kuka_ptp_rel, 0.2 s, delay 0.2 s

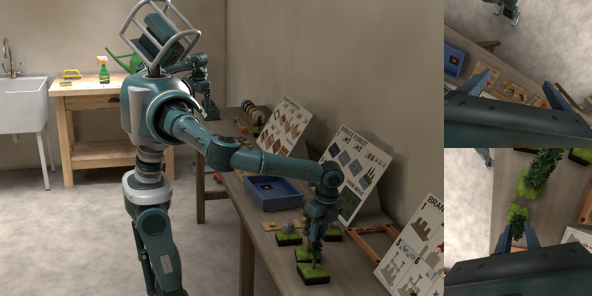R joints 72 80 -83 65 -81 84 -123, 393 -591 150, -5 15 -99, 96 30 0, 26. L joints 111 90 -89 138 -73 105 -113, 269 329 314, 0 0 -100, -29 96 0, 110. Torso joints 506. Base. Camera -241 -1736 877, 27 90 -34, 96 -28 0

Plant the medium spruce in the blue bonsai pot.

R: PTP_REL {A1 2.96, A2 0.80, A3 2.06, A4 1.13, A5 -1.44, A6 4.71, A7 1.08}
R: GRIP(0.1)
